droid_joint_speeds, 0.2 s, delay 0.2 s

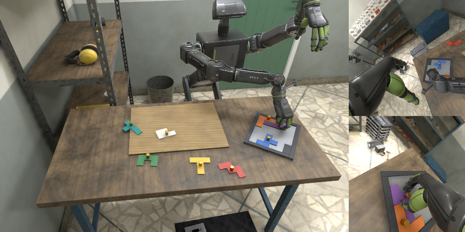R joints 96 -7 -93 55 66 -72 60, 608 109 878, -3 -2 -100, 99 10 -3, 28, tips 15 25 124, 23 67 125, 7 69 125, -10 40 61, -22 41 56. L joints 129 16 -66 47 75 -109 30, 533 151 1264, 0 -1 -100, -100 0 0, 96, tips 15 12 123, 21 -106 124, 4 -106 125, -13 -107 122, -28 -104 102. Torso joints 280. Base. Camera 1363 -599 1687, -75 17 -64, 22 98 -1

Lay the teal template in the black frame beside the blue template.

[0.16, 0.05, 0.07, 0.04, 0.11, -0.14, -0.03, 0.71, 0.000, 0.000, 0.000, 0.000, 0.000, 0.000, 0.000, 0.000, 0.000, 0.000, 0.000, 0.006, 0.000, 0.000, 0.005, 0.00, 0.01, 0.00, 0.02, 0.00, 0.00, 0.01, 0.00, 0.000, 0.000, 0.000, 0.000, 0.000, 0.000, 0.000, 0.000, 0.000, 0.000, 0.000, 0.000, 0.000, 0.000, 0.000, 0.002, 0.000, 0.000, 0.00]
